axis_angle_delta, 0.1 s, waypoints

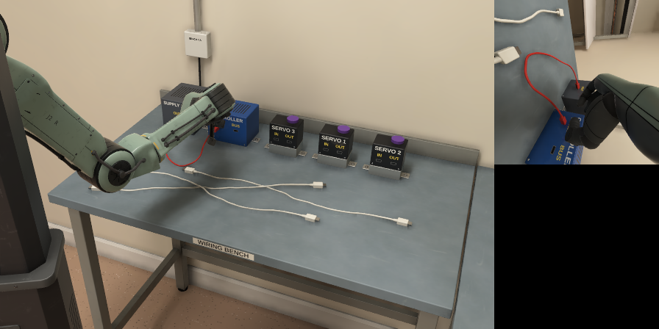R 644 -409 88, 63 -41 -66, 55 84 0, 17, tips 23 31 129, 23 82 130, 8 52 90, -13 49 79. Base. Camera -804 -337 861, 84 -11 -54, -13 -99 0

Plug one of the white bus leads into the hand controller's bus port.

position: -2.1 3.7 -0.8; rotation: 0.43 0.55 -0.72 12.1; gripper: 1.8; thumb: 0.0 -0.1 0.0; index: 0.0 0.0 0.0; middle: 0.0 0.0 0.0; ring: 0.0 0.0 0.0
base: 0.0 0.0 0.0
